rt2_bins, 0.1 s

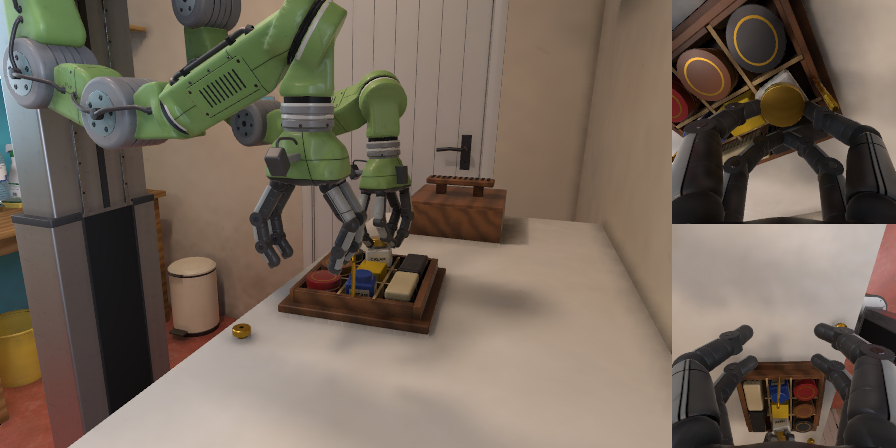R 535 -252 149, 0 0 -100, -100 -6 0, 61, tips 19 -38 146, 18 38 147, -18 37 147, -18 -38 146. L 546 60 82, 9 -5 -99, 45 89 0, 35, tips 18 24 146, 18 -27 146, -18 -5 146, -18 5 146. Base. Camera 763 -740 333, -36 90 -26, 93 37 0

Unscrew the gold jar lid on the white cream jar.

0 128 128 128 128 128 128 134 128 128 128 128 128 128 128 128 128 128 128 128 128 128 127 128 128 128 213 128 128 128 128 128 128 128 128 128 128 128 128 128 128 128
